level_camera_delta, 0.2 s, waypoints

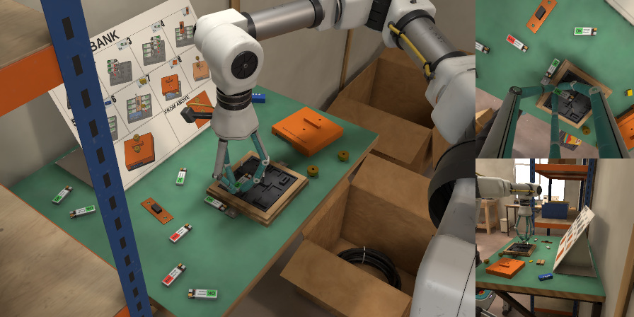R -10 680 686, 0 100 -1, 57 1 82, 11, tips 0 -7 199, 12 8 199, -13 8 199. Camera 1582, 0 66 75, 100 1 0

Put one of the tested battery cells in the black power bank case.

R503507516501507500489t500507497i484495494m515494494
